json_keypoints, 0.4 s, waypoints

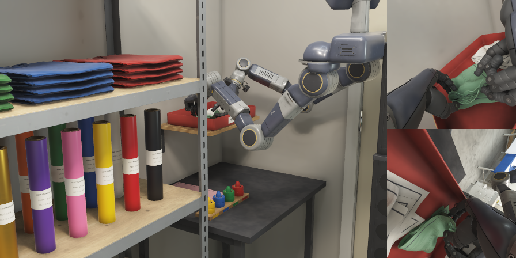R 629 -6 1099, 63 54 -56, -77 38 -51, 24, tips 15 27 124, 24 66 125, 6 66 125, -10 40 65, -22 40 58. L 665 71 1091, 17 -24 -96, -91 33 -24, 23, tips 15 -28 124, 24 -66 126, 6 -66 125, -10 -40 65, -21 -39 59. Base. Camera -527 1658 1490, 59 -77 -22, -79 -61 -2
{"right": {"points": [553.3, -71.0, 1165.7, 645.6, -14.2, 1109.8, 611.8, 2.2, 1087.6], "thumb": [14.9, 27.5, 124.2], "index": [24.0, 66.1, 125.4], "middle": [6.2, 66.3, 125.1], "ring": [-10.1, 39.8, 64.9], "little": [-21.5, 40.1, 57.8]}, "left": {"points": [644.9, 99.7, 1205.6, 645.2, 77.7, 1085.7, 684.4, 63.5, 1096.1], "thumb": [14.9, -28.0, 124.3], "index": [23.7, -65.8, 125.7], "middle": [6.3, -66.1, 125.2], "ring": [-9.9, -40.1, 65.0], "little": [-21.3, -38.7, 59.1]}, "base": [0.0, 0.0, 0.000]}

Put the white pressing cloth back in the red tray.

{"right": {"points": [551.8, -73.6, 1170.1, 643.6, -16.5, 1113.8, 611.1, -0.7, 1092.5], "thumb": [15.0, 28.4, 124.4], "index": [24.4, 65.9, 125.4], "middle": [6.3, 65.6, 125.5], "ring": [-10.1, 40.7, 66.4], "little": [-21.6, 39.0, 59.6]}, "left": {"points": [644.2, 100.6, 1210.0, 644.7, 78.5, 1090.1, 683.5, 64.3, 1100.5], "thumb": [15.3, -28.2, 124.2], "index": [23.6, -64.9, 125.7], "middle": [6.3, -66.6, 125.1], "ring": [-9.9, -40.1, 66.2], "little": [-21.0, -38.7, 59.4]}, "base": [0.2, 0.0, 0.000]}
